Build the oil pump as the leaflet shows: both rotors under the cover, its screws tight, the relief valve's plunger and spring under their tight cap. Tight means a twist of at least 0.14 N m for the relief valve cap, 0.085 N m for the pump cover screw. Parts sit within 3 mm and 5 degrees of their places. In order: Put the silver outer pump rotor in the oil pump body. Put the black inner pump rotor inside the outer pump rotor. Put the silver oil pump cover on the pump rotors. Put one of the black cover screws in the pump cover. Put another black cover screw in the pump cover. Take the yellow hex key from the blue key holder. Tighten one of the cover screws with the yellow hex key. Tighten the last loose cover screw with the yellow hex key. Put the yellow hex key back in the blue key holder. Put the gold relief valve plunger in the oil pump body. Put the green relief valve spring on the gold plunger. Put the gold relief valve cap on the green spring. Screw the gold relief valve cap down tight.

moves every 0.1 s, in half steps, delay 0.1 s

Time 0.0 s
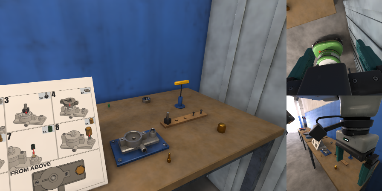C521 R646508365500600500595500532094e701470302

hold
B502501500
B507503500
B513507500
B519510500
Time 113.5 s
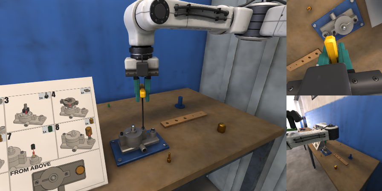C521 R496547352500600500401500484020e582491363

R502498500498390500500
R500500502500394502500e502506500
R500500502500412502500
R502500500500436500500
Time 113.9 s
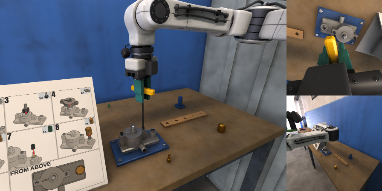C521 R497547352500600499443500418020e582493363

R500500500500464500500
hold
hold
hold
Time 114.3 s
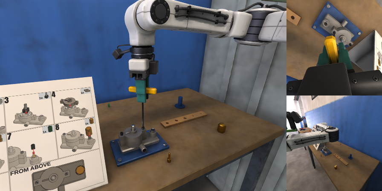C521 R497547352500600500471500404020e582494363

hold
R500502500
R500504500
R502504500
R500506500
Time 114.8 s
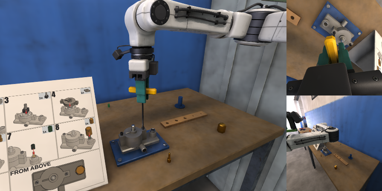C521 R497547352500600499471499404020e582494363

R500506500500504500500
R500504498500520500500
R500504498500542500500
R500504498500570500500e500496500
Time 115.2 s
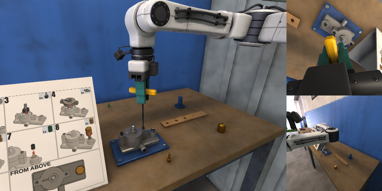C521 R497548352500600500461500408020e582495363

R500504498500592498500
R500504498500602498500e498490500
R500504498500604500500
R500504500500604500500e500488498
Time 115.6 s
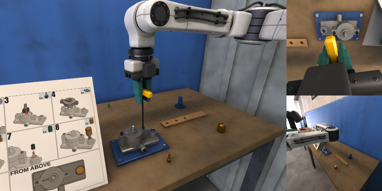C521 R497548352500600500413500451020e582493363

R498504500500604498500
R498504500500606498500e496486498
R498502500500606500500
R500502500500604500500
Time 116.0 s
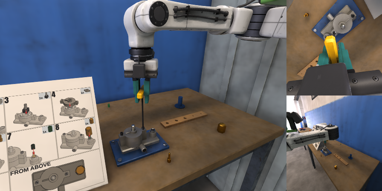C521 R496548352500600500403500525020e582490363

R500502500500604500500e500488500
R500502500500604500500
R500504502500604500500e498484498
R500504502500602498500
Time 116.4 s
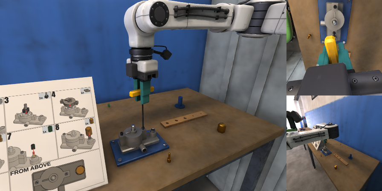C521 R496548352500600500448500585020e582488363

R500502502500602498500e498486498
R500502502500604500500
R502502502500604500500e500484498
R502502502500602500500
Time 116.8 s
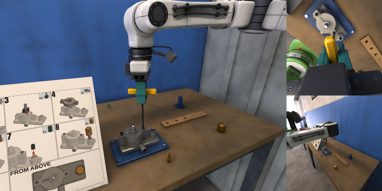C521 R496548352500600500521500598020e581485362

R502502500500602500500e500482496
R502502500500604498500
R502502500500604498500e498482496
R502502500500602500500
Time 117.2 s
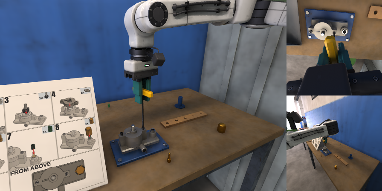C521 R496548352500600500582500557020e582482361

R502502500500602500500e498480496
R502502500500604498500
R502502500500604498500e497478494
R502502500500602498500
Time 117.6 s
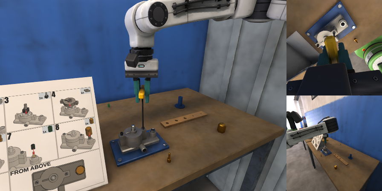C521 R497548352500600499599500484020e582478361

R502502500500600498500
R502502500502582498500e497480494
R502502498502560500500
R500502500500532500500
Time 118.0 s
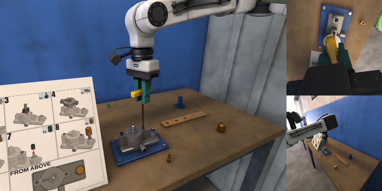C521 R497548352500600499569500427020e581474359

hold
R500502500
hold
hold
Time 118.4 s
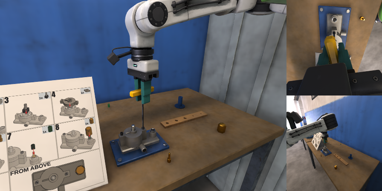C521 R497548352500600499562499421020e581473359

R500498500
R500494500
R500492500
R500492500500496500500
R500496500500478500500
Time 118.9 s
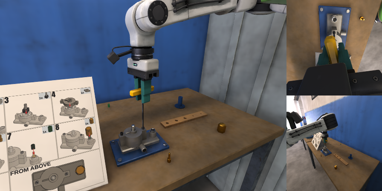C521 R497547352500600499562499422020e581473359

R500498500500454500500e500504502
R500500500500424500500
R498500500500402500500
R498500502500392500500e501522506
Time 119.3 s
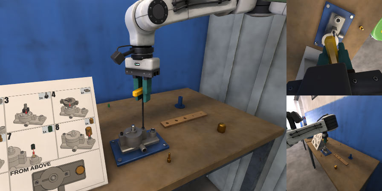C521 R497547352500600499589499454020e581474359

R498498500500390500500
R498498500500388500500e500518504
R498500500500388500500
R498500500500390500500e502518504
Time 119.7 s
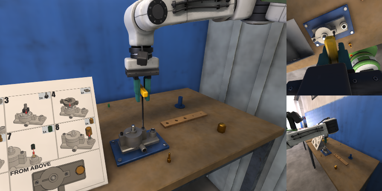C521 R497547353501600500594500533020e581479361

R500500498500390500500
R500500498500390500500e502518504
R500500498500388500500
R498500498500388500500e500516502
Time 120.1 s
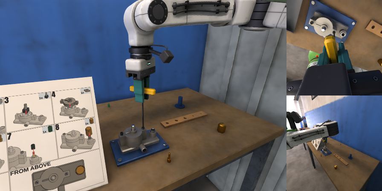C521 R496547352500600500541500591020e581483362

R498500498500390500500
R500498498500390500500e500514502
R502498498498390500500
R502500500500388500500e502512502
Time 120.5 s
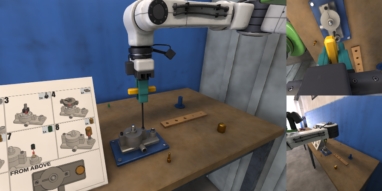C521 R496547352500600500461500592020e581487362

R500502500500388500500
R500500498500390500500e500512502
R502500498500390500500
R502498500500388502500e504508500
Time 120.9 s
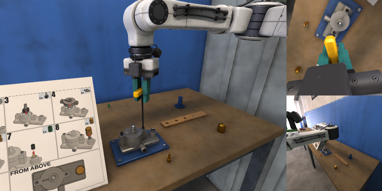C521 R496547352501600500406501535020e581490363

R502500500498388502500
R502498500500390500500
R502498500500390500500e500512502
R500500500500388500500
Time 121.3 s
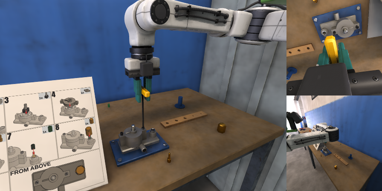C521 R497547352500600500411500455020e582493363

R500500500500392500500e500506500
R500502500500412500500
R502496500500436500500
R500496500500466500500
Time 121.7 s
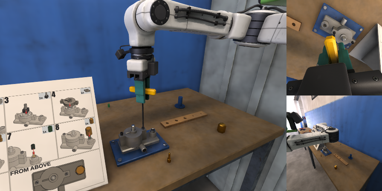C521 R497547352500600500461500408020e582495363

R500500500500488500500
hold
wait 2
R500502500
R500504500
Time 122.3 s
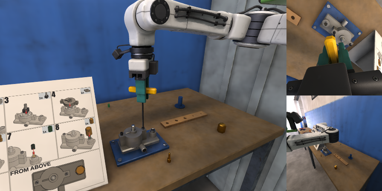C521 R497547352500600500471500404020e582496363

R500506500
R500506500
R500506500500504500500
R500504500500520500500
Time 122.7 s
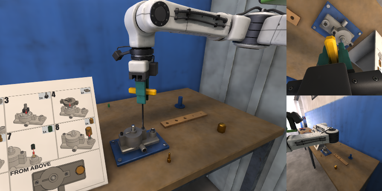C521 R497548352500600500471500404020e582497363

R500504500500544500500e502494500
R500502500500572500500
R500502498500592500500e500492500
R500502498500600500500
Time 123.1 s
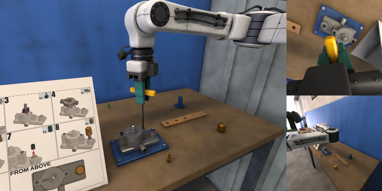C521 R497548352500600499443500418020e582496363

R498502498500602498500e498488498
R498502500500604498500
R498502500500604498500
R500502500502602500500e500488500
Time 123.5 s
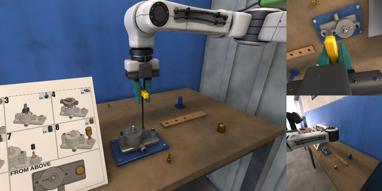C521 R496548352500600499402500479020e582494363

R500502500500602500500
R500502502500604500500e500488500
R498502502500604498500
R500502500500602498500e496486498
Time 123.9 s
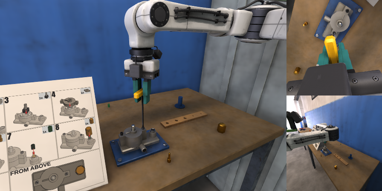C521 R496548352500600499414500552020e582492363

R500502500500602498500
R500502500500604500500e500488498
R500502502500604498500
R500502502500602500500e500486498
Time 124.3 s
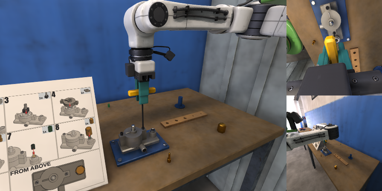C521 R496548352500600500474500596020e582489362

R502502502500602500500
R502502502500604500500
R502502500500604498500e498484498
R502502500500604498500
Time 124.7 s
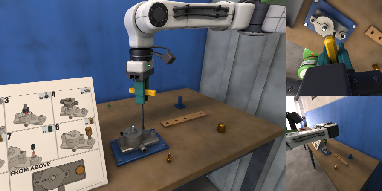C521 R496548352500600499547501588020e582487362

R502502500500602498500e498480498
R502502500500602498500
R502502500500604498500e498482496
R502502500500604500500
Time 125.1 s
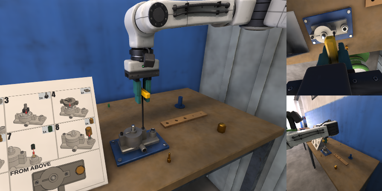C521 R496548353500600500595500531020e582483362

R502502500500602500500e500482496
R502502498500602498500
R502502498500600498500
R502502498500582500500e498482496
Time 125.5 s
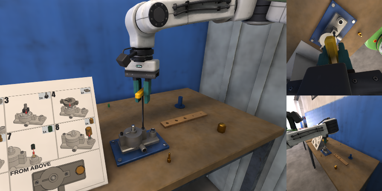C521 R497548352500600499590500457020e582479361

R502502500500560500500
R500502500500532498500
hold
hold
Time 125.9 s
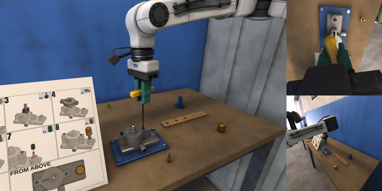C521 R497548352500600499562499422020e582476360

hold
R502496500
R500492500
R500492500
R500494500500496500500
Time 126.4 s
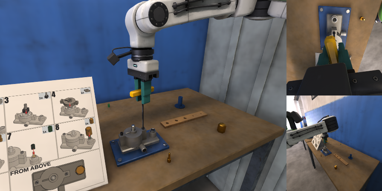C521 R497548352500600499562499421020e582476360

R500496500500478500500
R500498500500454500500
R498500502500424500500e500514502
R498500502500400500500
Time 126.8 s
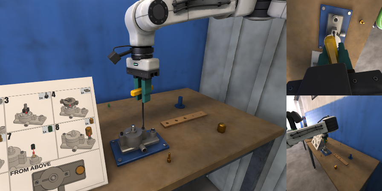C521 R497547352501600499574499433020e582477360

R498500500500392500500e502520504
R498500500500390500500
R498498500500390500500e502518504
R500500500498390500500
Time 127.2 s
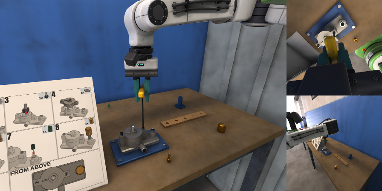C521 R497547353501600500600500503020e582481361

R500500500498390500500e502516504
R498500500500388500500
R498498498500388502500e500514502
R498500496500390500500
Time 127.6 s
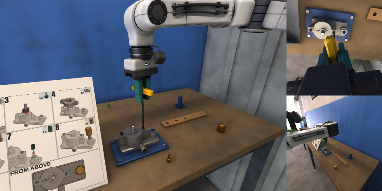C521 R496547353501600500566500575020e581485362

R500500498500390500500e500514502
R500500498500388500500
R502500500500388500500e502512502
R500500498500390500500
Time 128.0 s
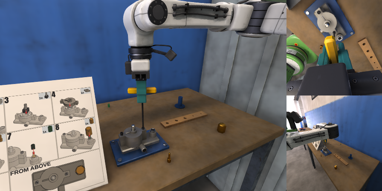C521 R496547352500600500491500600020e581489362

R500498498500390500500e500510500
R500500498500390500500
R502498498500388500500e502514502
R502498498498388500500
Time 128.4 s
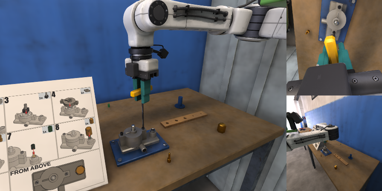C521 R496547352501600500421500561020e581492363

R502500500500390500500e502506500
R502502500500390502500
R502498500500388502500e502508500
R502498500500388500500
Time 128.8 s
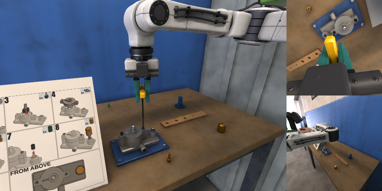C521 R497547352500600500401500484020e582494363

R500500500500390500500
R500500500500394500500e500508500
R502500500500412500500
R502500500500436500500
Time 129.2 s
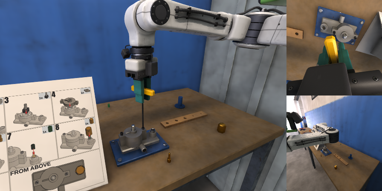C521 R497547352500600500443500418020e582496363

R500498502498464500500
hold
hold
hold
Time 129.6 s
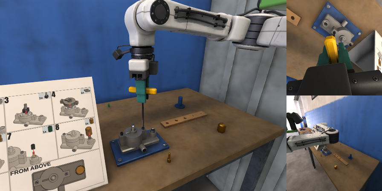C521 R497547352500600499471499404020e582497363

hold
R500502498
R500504500
R500506500
R500504500
